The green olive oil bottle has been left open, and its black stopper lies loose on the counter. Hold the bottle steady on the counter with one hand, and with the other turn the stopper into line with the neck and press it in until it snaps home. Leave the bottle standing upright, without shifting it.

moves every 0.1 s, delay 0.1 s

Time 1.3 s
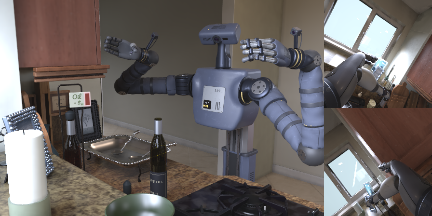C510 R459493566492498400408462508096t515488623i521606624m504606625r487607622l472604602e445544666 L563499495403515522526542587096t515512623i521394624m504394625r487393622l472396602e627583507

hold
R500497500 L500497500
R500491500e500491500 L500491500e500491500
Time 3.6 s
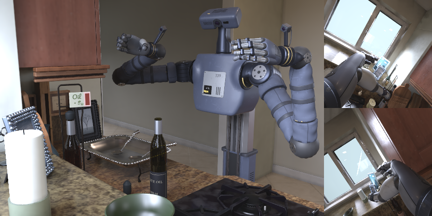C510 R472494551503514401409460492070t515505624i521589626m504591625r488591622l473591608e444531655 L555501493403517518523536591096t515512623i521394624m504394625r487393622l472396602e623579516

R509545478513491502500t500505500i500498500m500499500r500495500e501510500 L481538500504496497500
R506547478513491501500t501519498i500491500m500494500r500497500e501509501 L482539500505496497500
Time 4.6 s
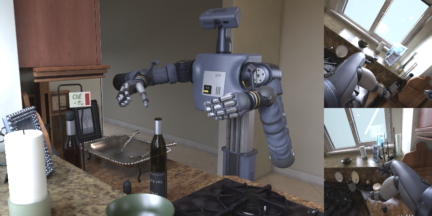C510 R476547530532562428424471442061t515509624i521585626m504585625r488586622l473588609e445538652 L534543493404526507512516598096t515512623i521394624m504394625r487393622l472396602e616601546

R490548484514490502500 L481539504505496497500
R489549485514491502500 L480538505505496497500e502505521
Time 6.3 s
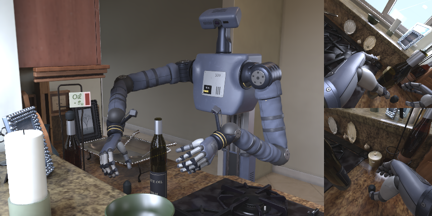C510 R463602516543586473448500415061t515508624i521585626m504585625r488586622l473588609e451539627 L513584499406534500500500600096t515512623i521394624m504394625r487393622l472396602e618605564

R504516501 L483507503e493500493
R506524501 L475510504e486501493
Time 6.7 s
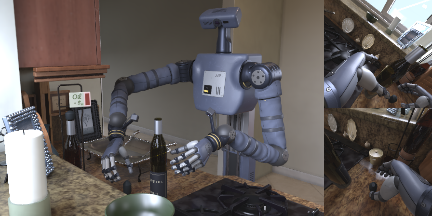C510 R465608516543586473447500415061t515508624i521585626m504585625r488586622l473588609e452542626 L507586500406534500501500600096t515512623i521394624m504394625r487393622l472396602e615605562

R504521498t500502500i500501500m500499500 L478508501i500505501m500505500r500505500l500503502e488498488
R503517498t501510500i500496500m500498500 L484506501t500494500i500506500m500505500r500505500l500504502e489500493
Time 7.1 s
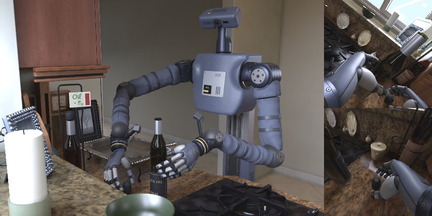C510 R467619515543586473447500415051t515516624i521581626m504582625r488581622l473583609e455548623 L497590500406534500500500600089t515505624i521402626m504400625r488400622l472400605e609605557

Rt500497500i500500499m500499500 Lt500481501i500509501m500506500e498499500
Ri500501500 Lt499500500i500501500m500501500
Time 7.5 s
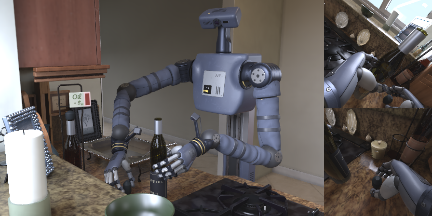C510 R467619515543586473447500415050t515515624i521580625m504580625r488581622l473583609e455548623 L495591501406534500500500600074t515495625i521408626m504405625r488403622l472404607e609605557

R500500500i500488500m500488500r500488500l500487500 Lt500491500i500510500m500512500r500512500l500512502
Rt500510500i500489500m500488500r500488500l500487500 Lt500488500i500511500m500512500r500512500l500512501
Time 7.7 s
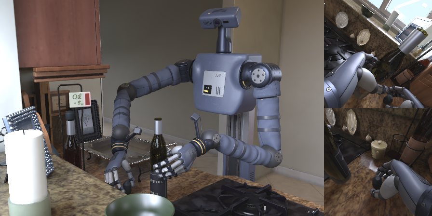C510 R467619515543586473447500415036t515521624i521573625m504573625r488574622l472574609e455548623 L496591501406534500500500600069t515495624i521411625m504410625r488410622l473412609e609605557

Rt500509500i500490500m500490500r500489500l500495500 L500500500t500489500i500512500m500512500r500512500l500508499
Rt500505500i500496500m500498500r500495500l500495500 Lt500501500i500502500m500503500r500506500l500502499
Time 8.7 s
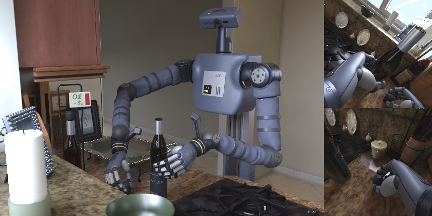C510 R467620515543586473447500415021t516530624i520566625m504567625r488559622l472562609e455548623 L495591500406534500501501600049t515484624i521422625m504421625r487421622l473424609e609605557

Lt502465490i500519496m501511498r501506499
R500498500 Lt501472493i500515497m501509498r501505499
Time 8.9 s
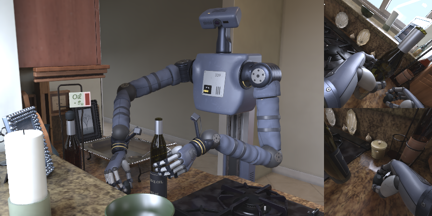C510 R467620515543586473447500415021t516530624i520566625m504567626r488559622l472561609e455548623 L495591500406534500501501600049t515485624i521422625m504421625r487421622l473425609e609605557

R501488500 L501500500501500500500t500474495i499514498m500509499
R502476499 Lt500476495i499513498m500508499r500504500
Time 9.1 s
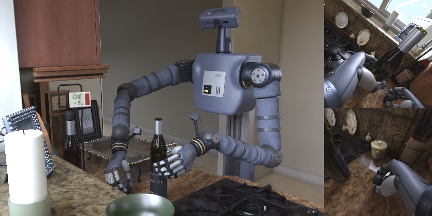C510 R467619515543586473447500415021t516530624i520566625m504567626r488559622l472561609e455548623 L495591500406534500501501600049t516485624i521422625m504421625r488421621l473425609e609605557

R504462499500502501500 Lt500477495i499512498m500507499
R507452498499504502500 Lr500503500
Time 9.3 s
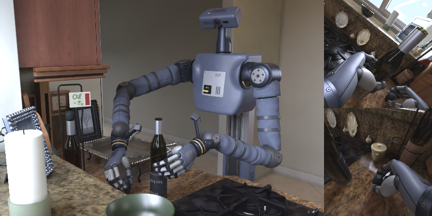C510 R467615515543586473447500415021t516530624i520566625m504567626r488559622l472561609e454545624 L495591500406534501501500600050t515486625i521422625m504421625r488421621l473425609e609605557

R509446498497507503500t502528489m501488496 Lt501473495i499514498m500508499r500504499
R511446497497509504500t502532486i500479493m501486495e494481506 Lt502467492i499517497m500510498r500505499
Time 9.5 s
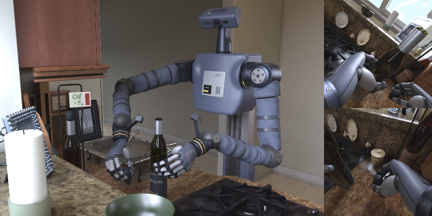C510 R469602515540587470444498417021t516530624i520566625m504567626r488559622l472561609e451540627 L495591500406534500501500600050t515486624i521422625m504421625r487421622l473425609e609605557

R512446497496511504500t503536483i500477491m501485494e496481501 Lt502464490i499519496m500511498
R513445496496512504500t503537482i499476491e498481498
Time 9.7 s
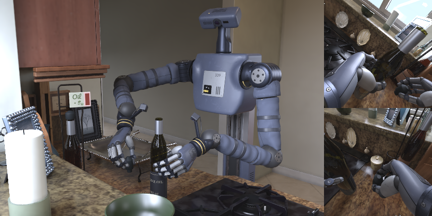C510 R471590514535587465438494422021t515530624i522565625m504567626r488559622l472561609e450536627 L495591501406534500501500600049t515486624i521422625m504421625r487421621l473425609e609605557

R513446496496512505500i498477491e501482492
R514446495496513505500m500484494e503481488
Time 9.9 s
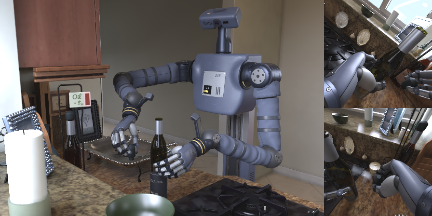C510 R473582513530587461433490427021t515530623i522565625m504567626r488559622l472561609e450534627 L496591500406534501501500600049t515485624i521422625m504421625r487421621l473425609e609605557

R515447495495513505500e505478484 Lt502466491i500518497
R516447495495513506500e508476480 Lt501468492i500517497m501510498
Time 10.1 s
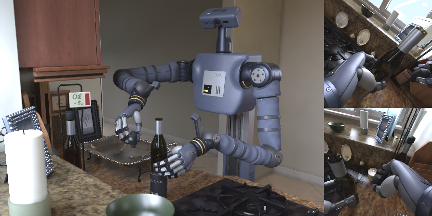C510 R475570512523587455427485434021t515530623i522565625m504567626r488559622l472561609e451530625 L496591501406534501501500600049t515485624i521422625m504421625r487421621l473425609e609604557

R518448494496513506500t504536483e511473477 Lt501470493i500516497m501509498
R520449492496512505500t504535484e515472473 Lt501472494i499515498
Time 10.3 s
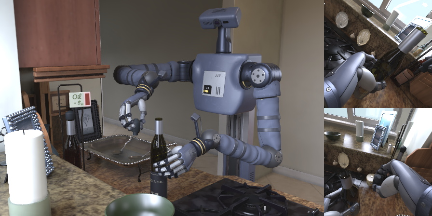C510 R478558511515585450421480442020t515530623i522565625m503567626r488559622l472561609e452525621 L496591501406534500501500600049t515485624i521422625m504421625r487421621l473425609e609605557

R526455489497511504500e519474470 Lt501473494i499514497r501504500
R530463485497510504500e525477465 Li499514498m500508499
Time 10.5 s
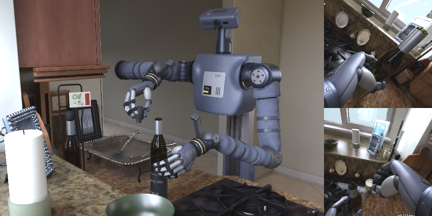C510 R482548510507584446417475450021t515530623i522565625m503567626r488559622l472561609e455519616 L496591501406534500501500600049t515486624i521422625m504421625r487421621l473425609e609605557

R533483484498508503500t504534485i498478492e526488466 L500500500t501474495
R531501484498505502500t503527490i498482494m502487495e524498470 Lt501473494
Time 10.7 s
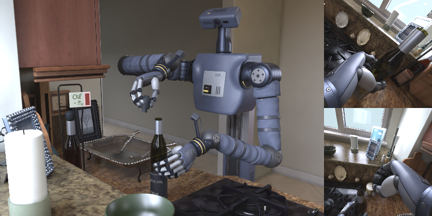C510 R488539507500583444414471457020t515530623i522565625m503567626r488559622l472561609e460514608 L496591501406534500501500600049t515486624i521422625m504421625r488421622l473425609e609605557

R522512487t503522492i498484495m502488495 Lt501472494
R513513492
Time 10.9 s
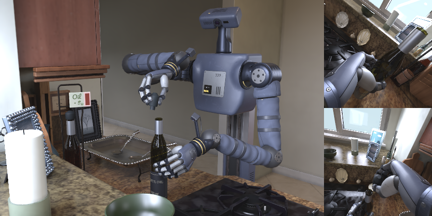C510 R495539503497582443413470461021t515530623i522565625m503567626r488559622l472561609e466513602 L496591500406534500501500600049t515486624i521422625m504421625r488421622l473425609e609605557

R506508497i499485495 Lt501471493i499515497m500509498r500505499
Rt502525491i499484495 Lt501470493i499516497
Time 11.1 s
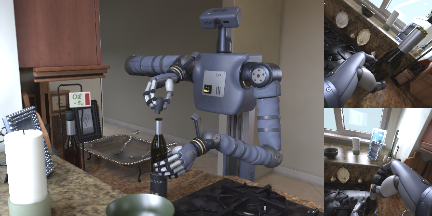C510 R498542501496582443413469462021t516529624i521565625m504566626r488559622l472561609e468515599 L496591500406534500500500600049t515486624i521422625m504421625r488421622l473425609e609604557

Rt502526490i499483494
Lt501469493
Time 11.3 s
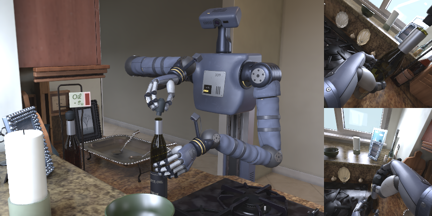C510 R498542501496582443413469462021t516529624i521565625m504566625r488559622l472561609e468515599 L495591501406534500500500600049t515486624i521422625m504421625r488421621l473425609e609604557

R500500500500500501500
R502503501502501505500
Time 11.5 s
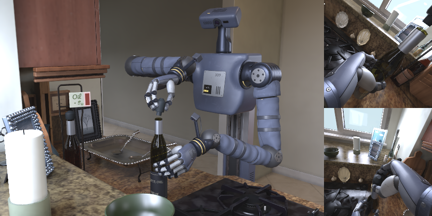C510 R498542501496582443413469462021t516529624i521565625m504566625r488559622l472561609e468515599 L496591501406534501501500600049t515486624i521422625m504421625r487422621l473425609e609604557

R503506501505502509500
R503507501504501507500
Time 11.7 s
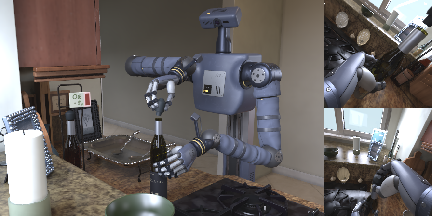C510 R498543502492583445414466462021t516529624i521565625m504566625r488559622l472561609e470514597 L495591501406534501501500600049t515486624i521422625m504421625r487421621l473425609e609604557

R502505500
R501504501
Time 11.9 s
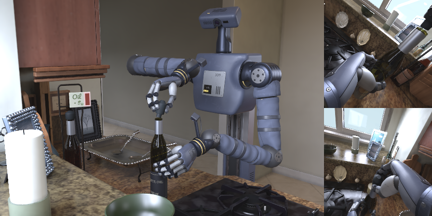C510 R499544502488584447415463461021t516529624i521565625m504566625r488559622l472561609e471514596 L496591501406534501501500600049t515486624i521422625m504421625r487421621l473425609e609604557

R500502501500500499500
R499501500502500495500
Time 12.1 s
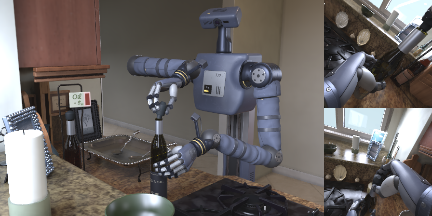C510 R499545502488584447416463461021t516529624i521565625m504566625r488559622l472561609e471514596 L496591501406534501501500600049t515486624i521422625m504421625r487422621l473425609e609604557

R497500498505500490500
R496501497506500487500e497501503
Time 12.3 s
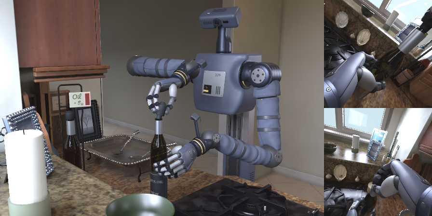C510 R499545502492585448414468461021t516529624i521565625m504566626r488559622l472561609e470515597 L496591501406534501501500600049t515486624i521422625m504421625r487421621l473425609e609604557

R495501498506500487500e497501503
R494501498506500487500e496503504
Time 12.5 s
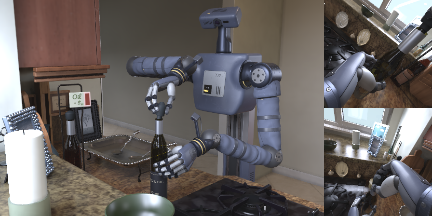C510 R498546501498587451412476460021t516529624i521565625m504566625r488559622l472561609e470515597 L496591501406534501501500600049t515486624i521422625m504421625r487422621l473425609e609605557

R494502498505500488500
R496502498503500492500
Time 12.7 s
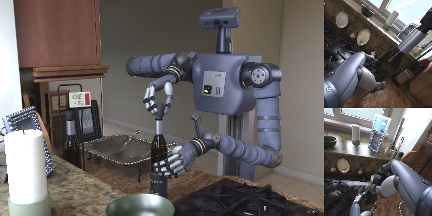C510 R497546501509590456410489459021t516529624i521565625m504566625r488559622l472561609e469516598 L496591501406534501501500600049t515486624i521422625m504421625r487421621l473425609e609605557

R498502499
hold
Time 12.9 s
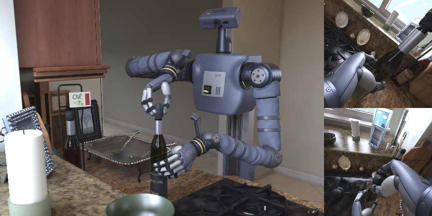C510 R497546501513590458409493459021t516529624i521565625m504566625r488559622l472561609e469517598 L495591501406534501501500600049t515486624i521422625m504421625r487422621l473425609e609605557

hold
hold
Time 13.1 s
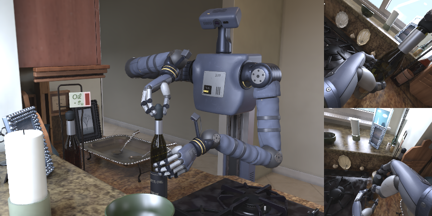C510 R496547501513590458409494458021t516529624i521565625m504566625r488559622l472561609e469517598 L496591501406534501501500600049t515486624i521422625m504421625r487422621l473425609e609605557

R500503500
R500506500
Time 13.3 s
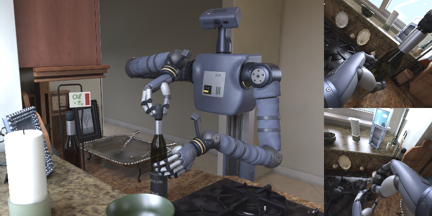C510 R496547501513590458409494459021t516529624i521565625m504566625r488559622l472561609e469517598 L495591501406534501501500600049t515486624i521422625m504421625r487422621l473425609e609605557

R500507500
R500508500t502528489i499482493m500487495
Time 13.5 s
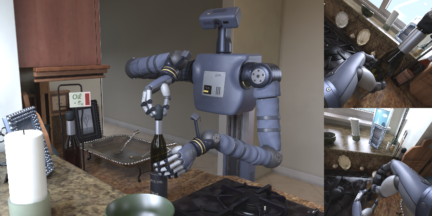C510 R496547501513590457409493459021t516529624i521565625m504566625r488559622l472561609e468518598 L495591501406534501501500600049t515486624i521422625m504421625r487421621l473425609e608605557

R500509499t503532487i499480492m500486495
R500510499t503536484i498478491m500485494
